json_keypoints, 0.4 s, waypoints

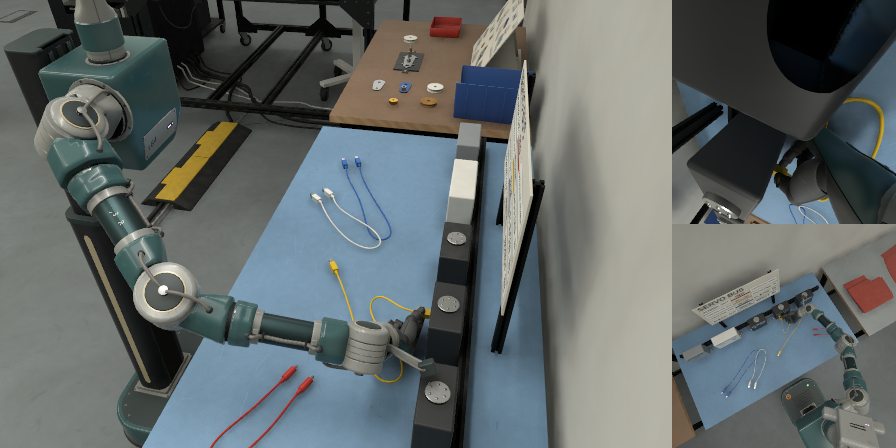R 684 -133 48, 31 95 -1, 1 -1 -100, 0, tips 15 39 123, 15 61 125, 7 45 63, -11 43 56, -22 41 51. Base. Camera 716 -844 845, -21 75 -63, 97 24 -3
{"arm": {"points": [647.5, -246.7, 48.9, 684.3, -132.4, 58.2, 684.6, -132.7, 38.2], "thumb": [14.9, 39.1, 122.9], "index": [15.5, 60.5, 125.3], "middle": [6.7, 44.9, 63.0], "ring": [-10.6, 42.7, 56.1], "little": [-21.8, 41.4, 50.9]}, "base": [0.0, 0.0, 0.000]}

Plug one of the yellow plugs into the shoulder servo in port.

{"arm": {"points": [648.1, -246.5, 49.8, 684.8, -132.2, 60.9, 685.2, -132.4, 38.1], "thumb": [14.6, 35.7, 123.1], "index": [15.1, 63.9, 125.8], "ring": [-10.8, 42.9, 55.8], "little": [-21.1, 40.6, 51.6]}, "base": [-0.1, 0.0, 0.000]}
